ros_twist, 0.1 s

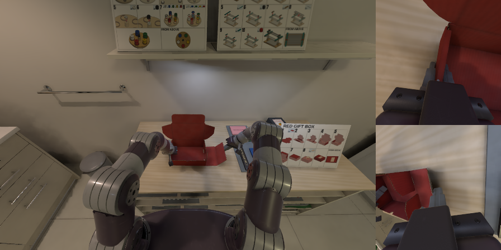R 549 -266 62, 15 44 -88, -1 -89 -45, 0. L 547 112 25, 44 -1 -90, -2 -100 0, 18. Base. Camera 24 -3 801, 72 0 -69, -1 -100 0

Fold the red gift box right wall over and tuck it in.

right_twist: {linear: {x: -0.010, y: 0.130, z: 0.125}, angular: {x: 0.02, y: -0.01, z: 0.03}}
right_gripper: {position: 0.000}
left_twist: {linear: {x: 0.000, y: 0.000, z: 0.000}, angular: {x: 0.00, y: 0.00, z: 0.00}}
left_gripper: {position: 0.018}
cmd_vel: {linear: {x: 0.000, y: 0.000}, angular: {z: 0.00}}
